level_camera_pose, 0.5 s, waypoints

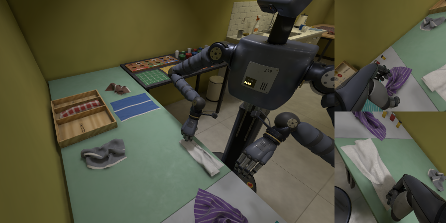R 150 713 656, 7 99 12, -53 14 -84, 0, tips 21 44 80, 17 48 125, 6 44 75, -10 40 66, -22 38 60. L 310 554 377, -12 99 -7, 84 14 53, 60, tips 15 -9 124, 21 -84 125, 4 -84 125, -13 -85 122, -28 -87 109. Base. Camera 732, 1 61 79, 100 -2 0
R538678414507599512447514416000t500500500i500500500m500500500r500500500l500500500 L578639344488599493584514553060t500500500i500500500m500500500r500500500l500500500 B500500500

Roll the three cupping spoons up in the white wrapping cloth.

R538679414 Ll500501500
